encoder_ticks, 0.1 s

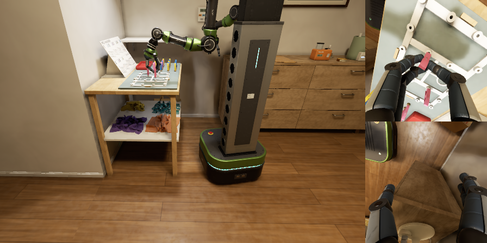R joints -23 55 21 -1 -116 4, 617 0 868, 2 -6 -100, 94 35 0, 126, tips 0 -75 146, 12 74 147, -12 74 147. L joints 85 -5 111 -11 -78 -162, 101 599 852, 1 -16 -99, -23 96 -15, 0, tips 0 8 144, 12 -13 147, -12 -4 145. Torso joints 657. Base. Camera -1268 636 1188, 87 -15 -48, -17 -99 0
1782,2670,2287,2036,731,2096,126,0,-75,146,12,74,147,-12,74,147,3010,1995,3316,1922,1165,205,0,0,8,144,12,-13,147,-12,-4,145,657,0,0,2048

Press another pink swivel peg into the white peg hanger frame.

1782,2671,2286,2036,732,2097,126,0,-75,146,12,74,147,-12,74,147,3007,2006,3288,1918,1165,199,0,0,-12,133,12,13,133,-12,7,140,657,0,0,2048
